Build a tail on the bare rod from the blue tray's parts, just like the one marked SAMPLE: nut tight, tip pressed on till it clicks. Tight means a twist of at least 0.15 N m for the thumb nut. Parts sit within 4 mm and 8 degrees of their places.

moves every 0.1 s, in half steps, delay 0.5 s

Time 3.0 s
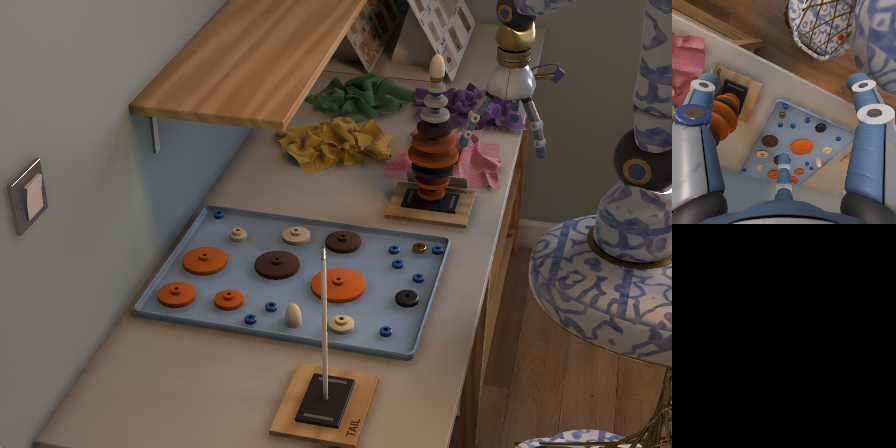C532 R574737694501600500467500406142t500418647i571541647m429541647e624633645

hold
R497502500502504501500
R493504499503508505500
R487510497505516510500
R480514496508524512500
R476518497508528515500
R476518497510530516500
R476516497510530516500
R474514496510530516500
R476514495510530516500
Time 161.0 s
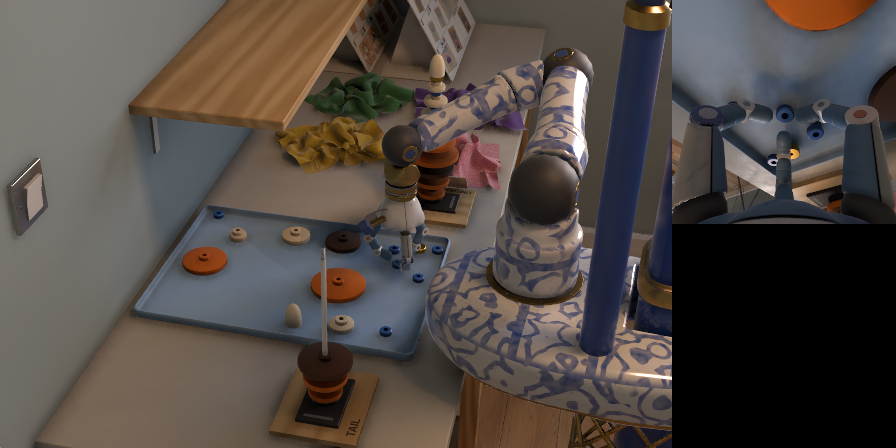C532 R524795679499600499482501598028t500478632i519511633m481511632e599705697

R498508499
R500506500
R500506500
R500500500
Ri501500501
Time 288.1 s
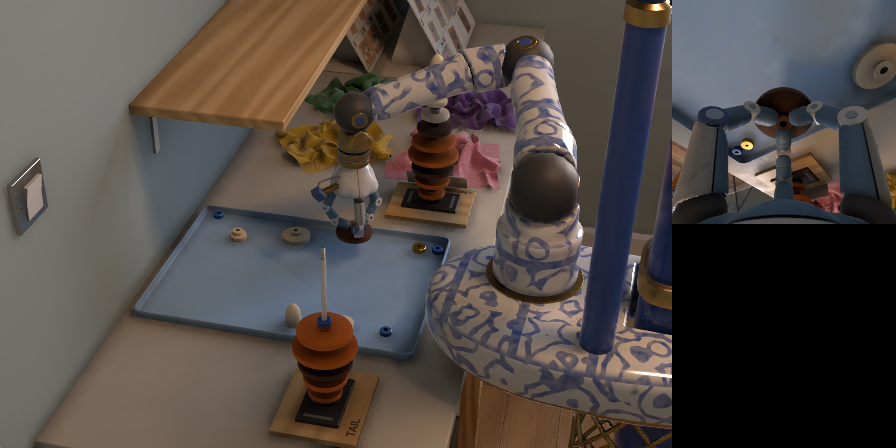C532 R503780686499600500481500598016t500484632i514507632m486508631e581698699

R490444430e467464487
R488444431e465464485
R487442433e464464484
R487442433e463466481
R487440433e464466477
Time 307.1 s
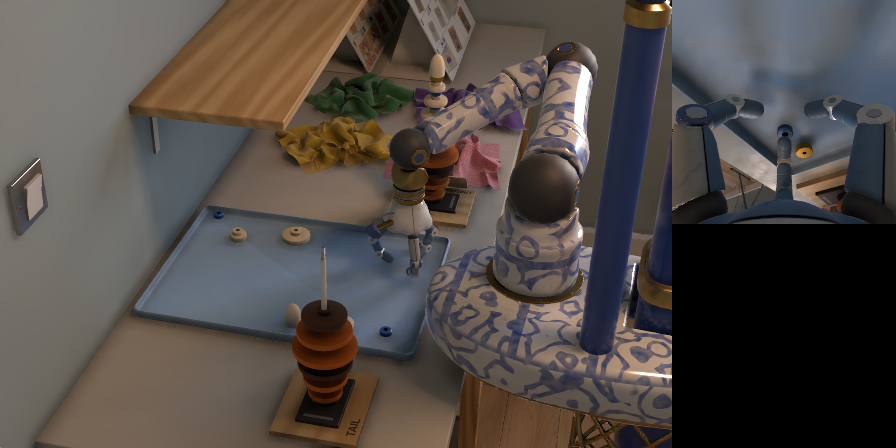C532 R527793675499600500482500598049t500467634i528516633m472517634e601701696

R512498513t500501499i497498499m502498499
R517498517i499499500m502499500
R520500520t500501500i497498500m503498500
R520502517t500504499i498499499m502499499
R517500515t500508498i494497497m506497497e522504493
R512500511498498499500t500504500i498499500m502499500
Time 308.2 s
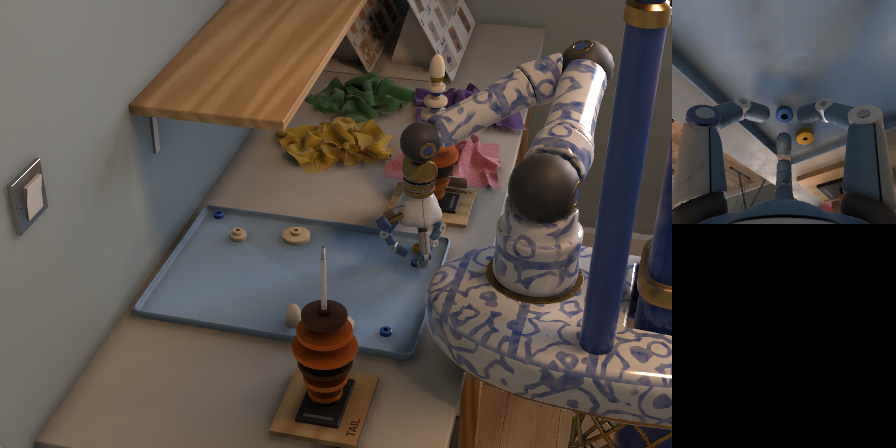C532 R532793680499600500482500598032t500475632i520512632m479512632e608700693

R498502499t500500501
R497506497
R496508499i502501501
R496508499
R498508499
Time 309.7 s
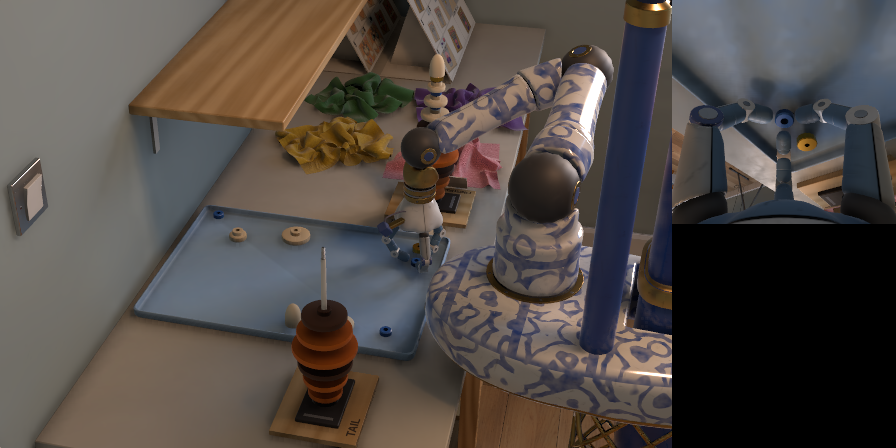C532 R532796680499600499481500598029t500478632i519511632m481511633e607702694

hold
hold
hold
hold
hold
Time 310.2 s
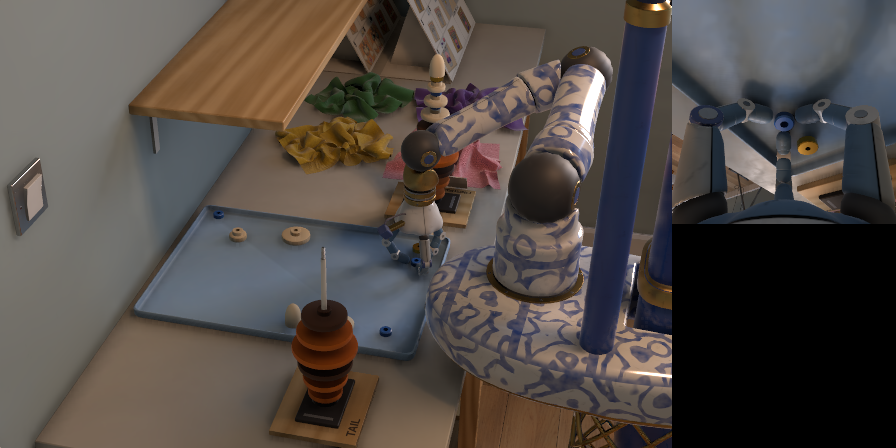C532 R532798680499600499481500598028t500478632i519511632m481511632e607703694

Rt500501500
Rt500505500i496498500m504498500
hold
Rt500504500i496498500m504498500
Rt500503500i496497500m504498500
Rt500503500i496497500m504498500
Rt500499500i500499500m501500500
Rt500501498i497498497m503498497
Rt500504497i494496495m506496495
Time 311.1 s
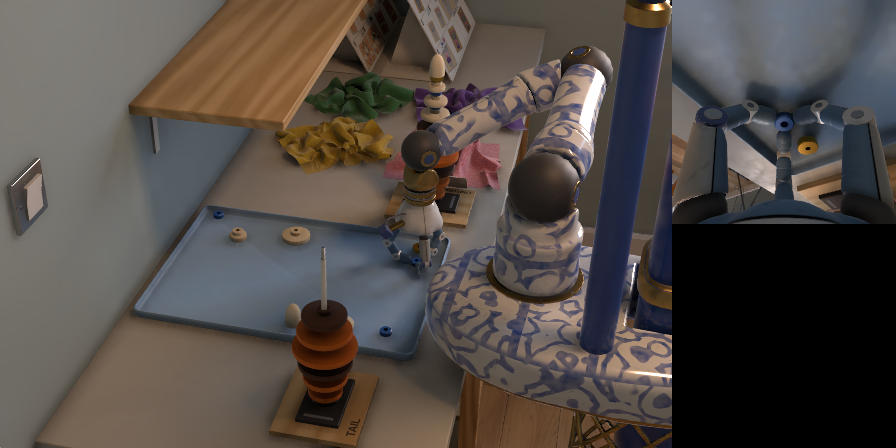C532 R533797680499600499481500598021t500482632i516510632m484509632e607702694

Rt500505497i492496495m507496495
Rt500506497m507496496
R500500500
hold
R500502500
hold
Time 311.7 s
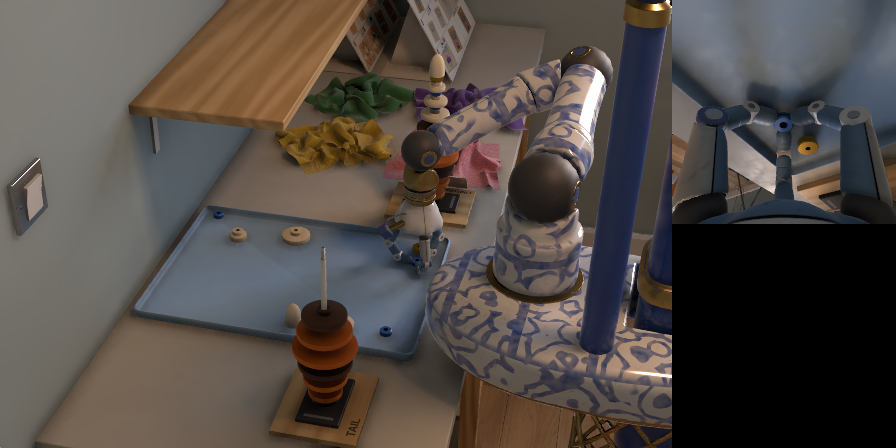C532 R533797680499600499481500598018t500483632i514508632m486508632e607702694

hold
hold
hold
hold
hold
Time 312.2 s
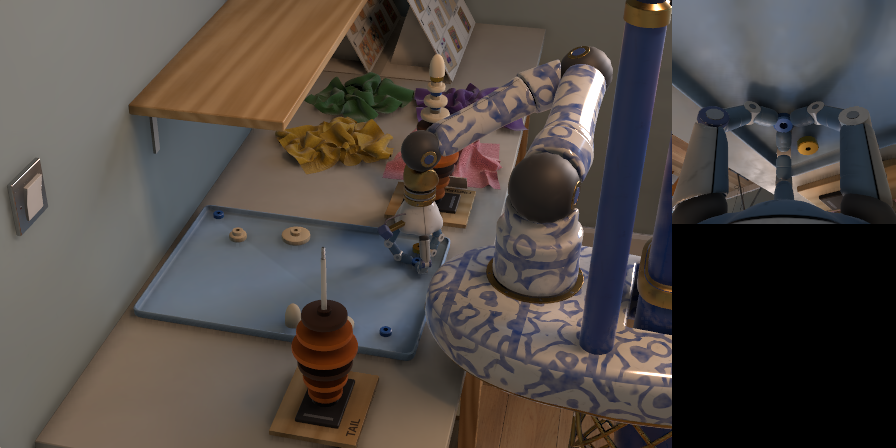C532 R533798680499600499481500598016t500484632i514508631m486508631e607702694

R500494500
R500490500
R497484500
R497478500
R496472499
R493470496
R494480498
hold
R500498500
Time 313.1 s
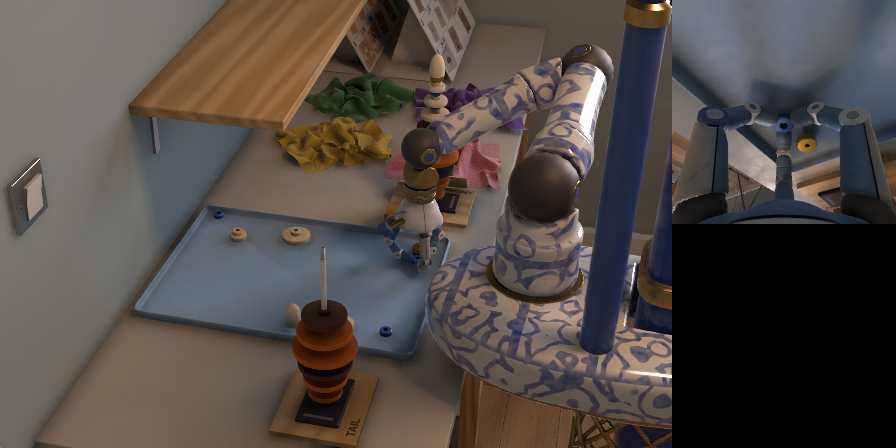C532 R532796680499600499481500598016t500484632i514508631m486508631e607701694

Ri494495496m506495496
R498498499i493494495m508494495
R492488491t500507496i492494494e496500502
R483472480m509494494e486492504
R471454469e472478505
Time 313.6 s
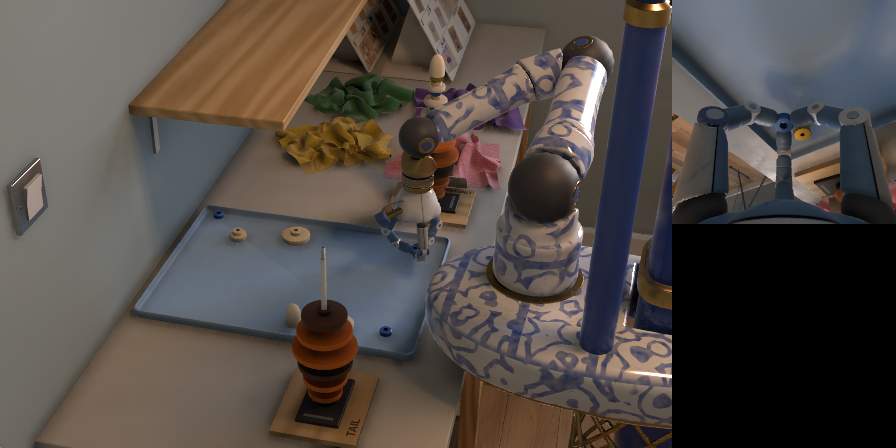C532 R531790680499600499481500598016t500484632i514508631m486508631e607697693

R462440461e459468504
R460434454e455464503
R463432449e455462500
R467434447e456462499
R467438444e456464496
R468440440e451464495
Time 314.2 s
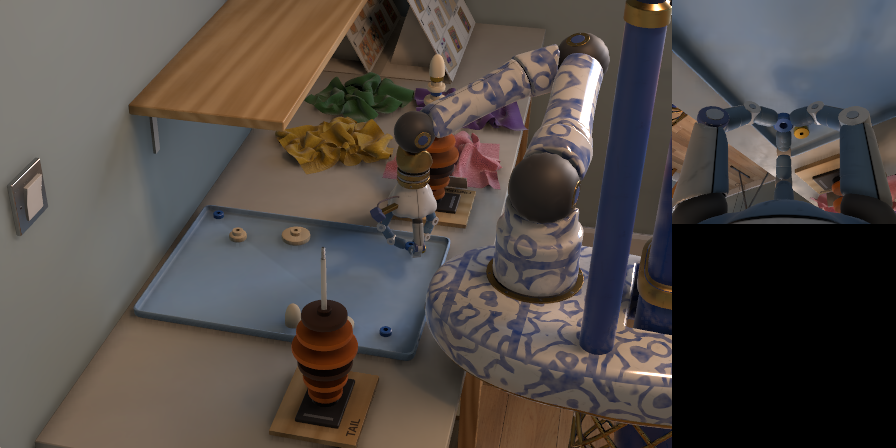C532 R528785676499600500481500598016t500484632i514508631m486508632e603695694

R468442437e448466492
R470442434e445464489
R470442431e444462485
R471440430e444462482
R471442430e445464478
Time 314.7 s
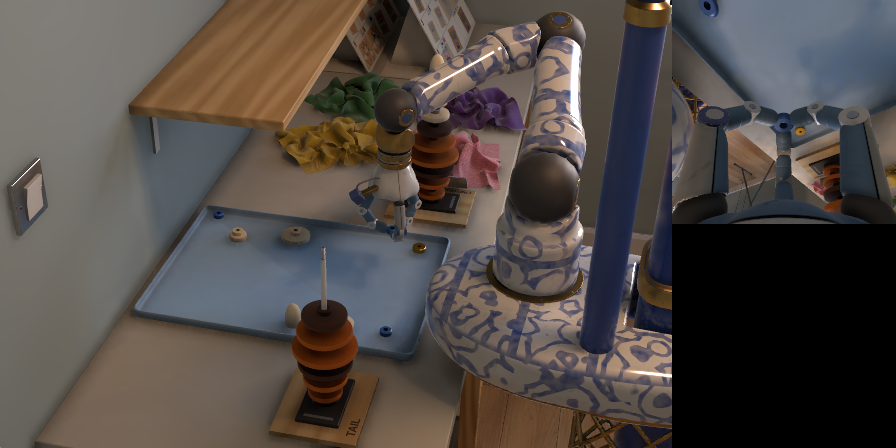C532 R518767663499600500481500598016t500484632i514508631m486508632e591685694

R473444431e445464475
R474444429e446462471
R474444429e448462468
R473444431e449466464
R471444432e451468462
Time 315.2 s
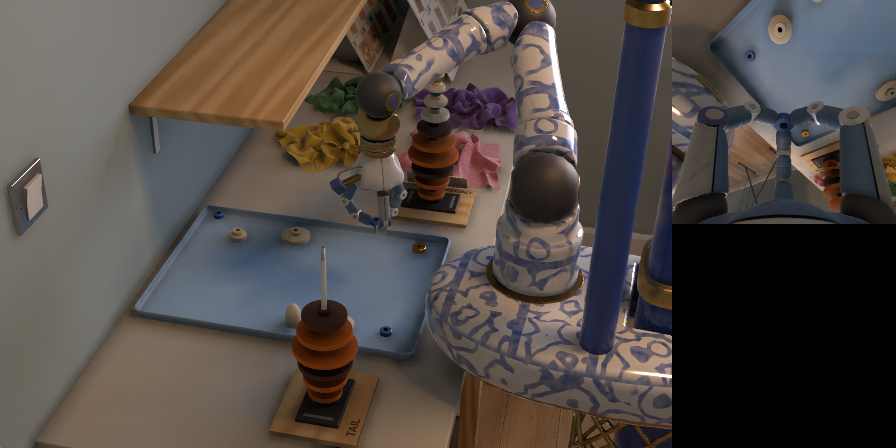C532 R510750643499600500481500598016t500484632i514508631m486508632e574672688

R471446432e453468459
R474446432e455468455
R474448429e454468452
R473446431e457470449
R469446433e460472446
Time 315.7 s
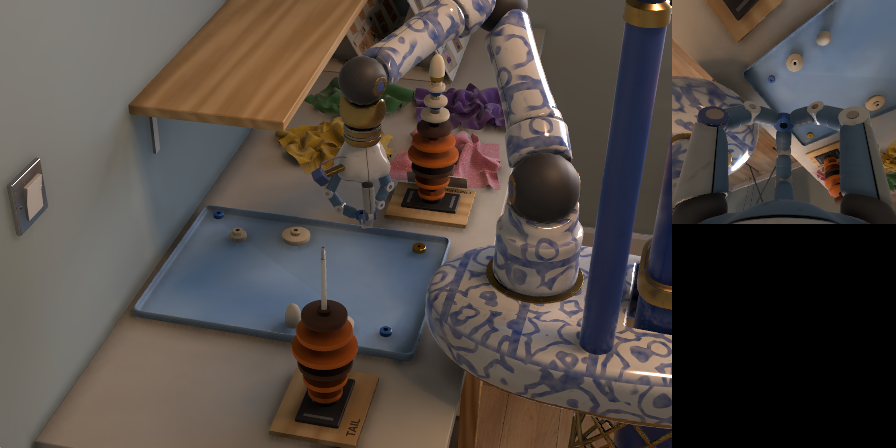C532 R504737627499600500481500598016t500484632i514508631m486508631e562664681

R473452431e461476444
R478462425e462478443
R485470423e466480441
R491476423e468482443
R491490425e470488447
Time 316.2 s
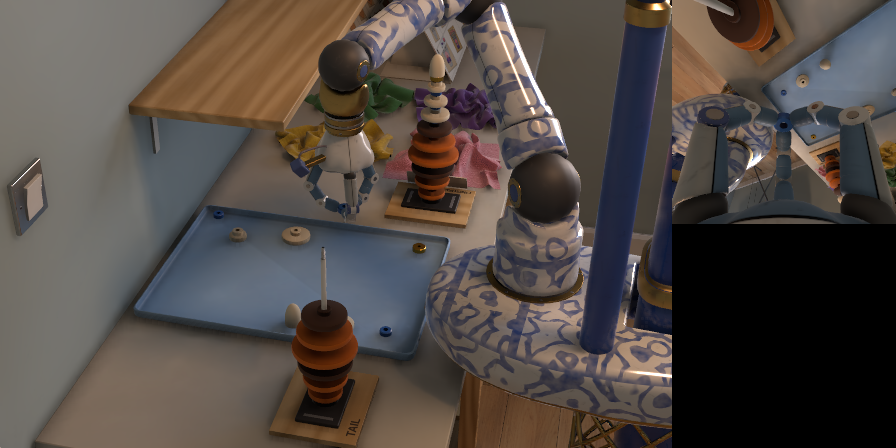C532 R497723609499600500481500598016t500484632i514508631m486508631e550655668

R489504434e470494452
R492520458e477500472
R495528482e487504491
R500520497e495504503
R500508500i492493495m508493494
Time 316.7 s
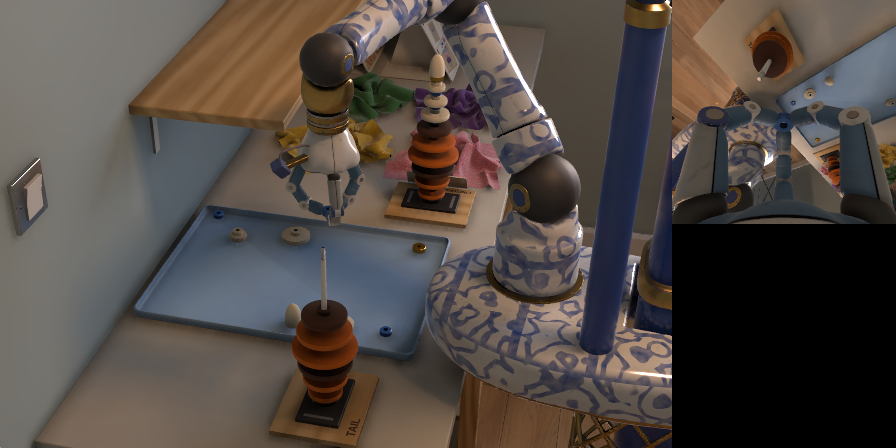C532 R491713587499600500481500598016t500484632i514508631m486508631e539649650

hold
hold
R497502500
R496504499
R496506499
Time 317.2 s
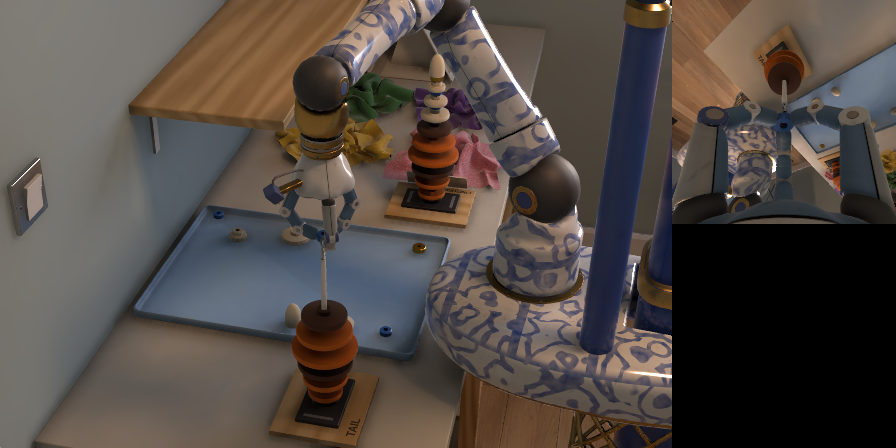C532 R490717579499600500481500598016t500484632i514508631m486508631e535649646

R497506500
hold
hold
hold
R502500501i491495494m510495494
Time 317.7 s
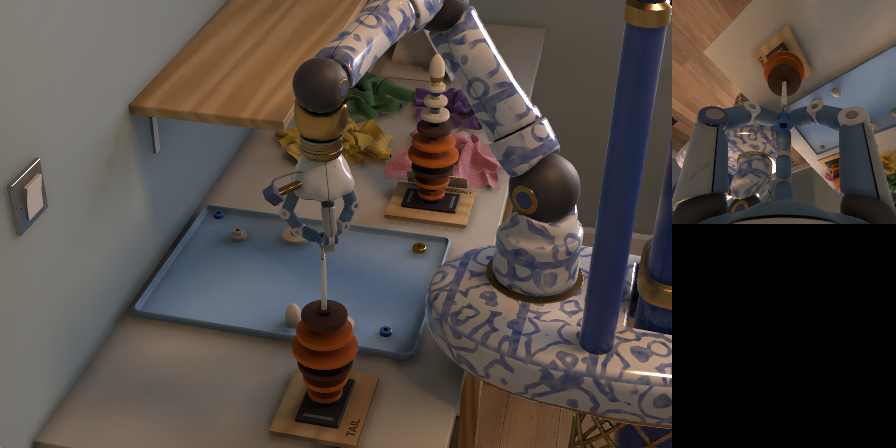C532 R489718579499600499481500598016t500484632i514508632m486507631e534649646

R503500503
hold
R502502501
R500504500
R500506500
R500508500
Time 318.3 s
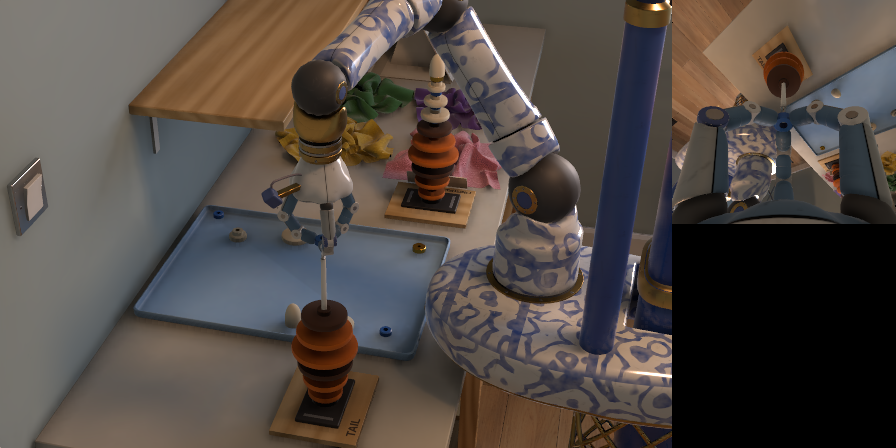C532 R489719580499600499481500598016t500484632i514508632m486508632e534650646

R500510500
R500512500
R500512500
R500512500
R500510500
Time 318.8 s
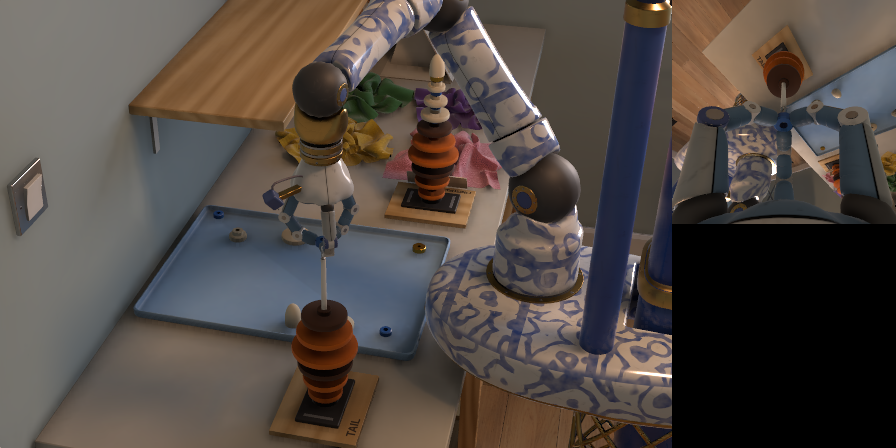C532 R489720580499600499481500598016t500484632i513508632m487508632e534650646

R502510501
R502512501
R500512500
R500512500
R500512500
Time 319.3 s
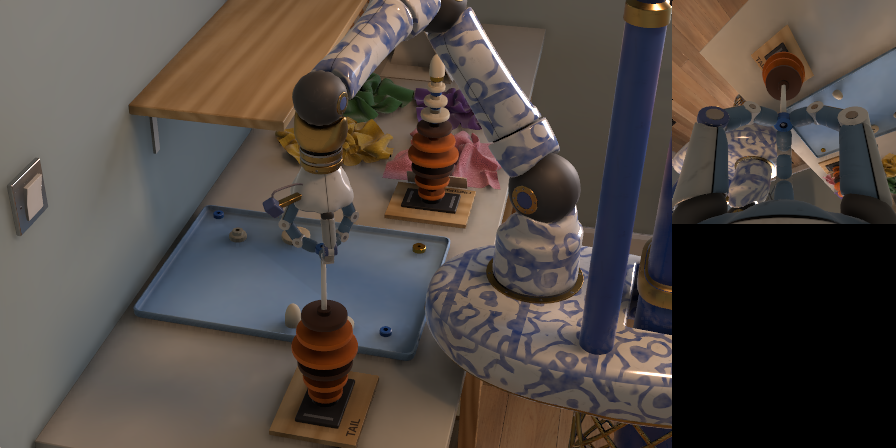C532 R489723580499600499481500598016t500484632i513508632m487508632e534650646

R500512500
R500510500
R500510500
R500512500
R500512500
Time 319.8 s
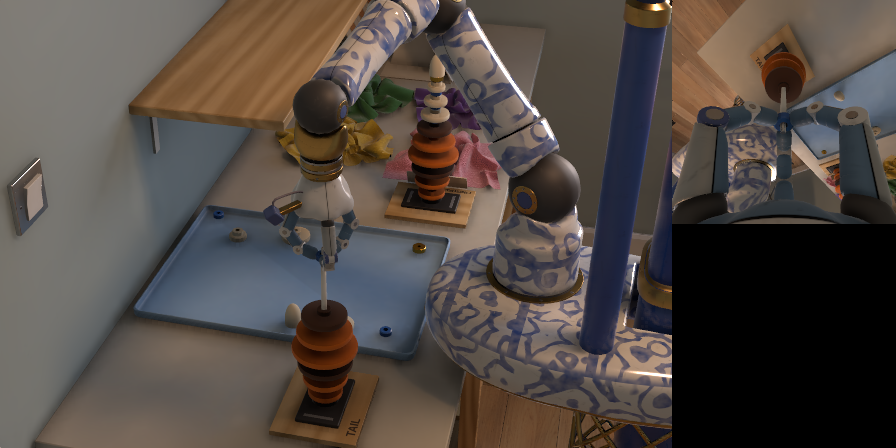C532 R489726580499600499481500598016t500484632i513508632m487508632e533650646

R500512500
R500510500
R500512500
R500512500
R500512500
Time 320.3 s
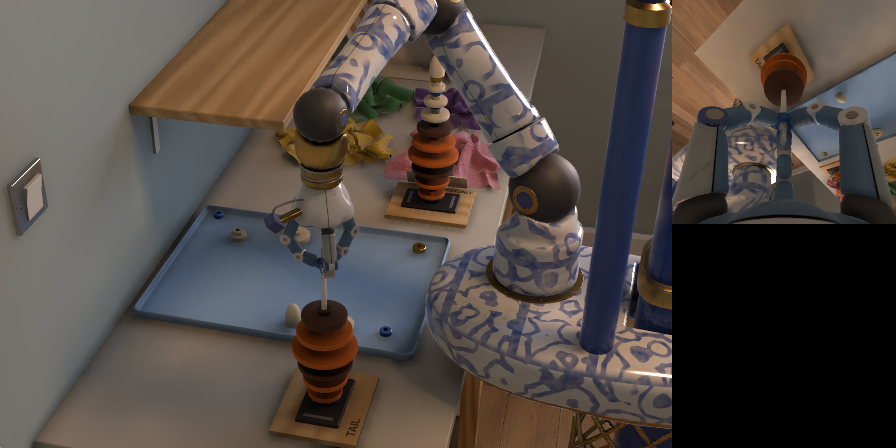C532 R489730580499600499481500598016t500484632i513508632m487508632e532651646

R502510501
R500510500
R500512500
R500512500
R500512500
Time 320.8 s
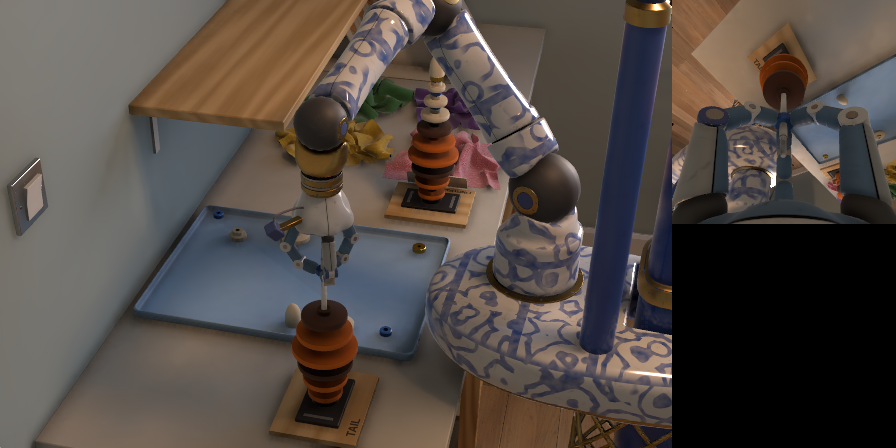C532 R489733580499600499481500598016t500484632i513508632m487508632e532651646

R500512500
R500512500
R500508500
hold
hold
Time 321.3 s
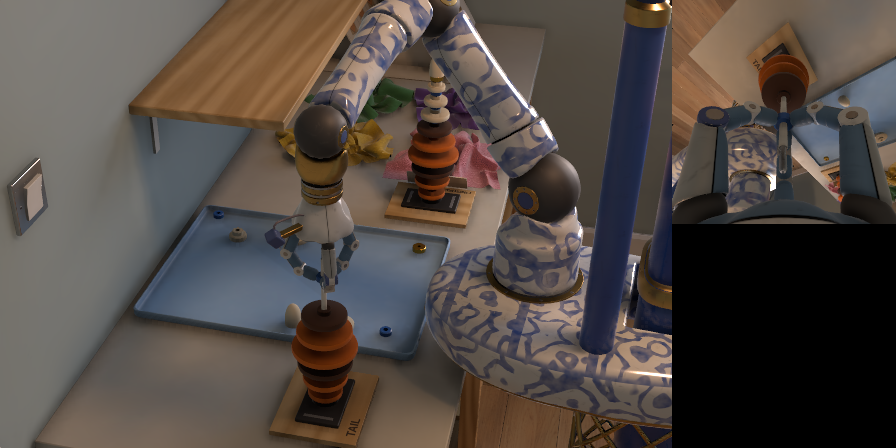C532 R489736580499600499481500598016t500484632i513508632m487508632e531652646

hold
Rt500503498i495497497m505497497
Rt500501500i499500500m501500500
Rt500499500i501500500m499500500
Rt500498500i501501500m499501500
Rt500498499i502501499m498501499
Rt500497499i502501499m498501499
